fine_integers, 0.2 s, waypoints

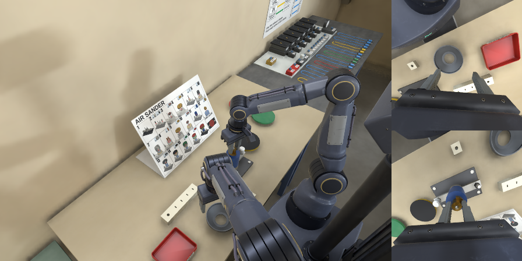R 405 -116 156, 0 0 -100, 32 95 0, 24. L 320 133 150, 0 0 -100, 48 88 0, 77. Base. Camera 89 508 969, 44 -54 -72, -77 -63 -1
40522,-11589,15586,-5079,-30995,60,2407,31986,13268,15008,-7758,-30417,37,7721,0,0,0

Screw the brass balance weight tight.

40546,-11621,15672,-12562,-28791,108,1300,31960,13249,15013,-7759,-30420,35,7721,-1,-6,-1
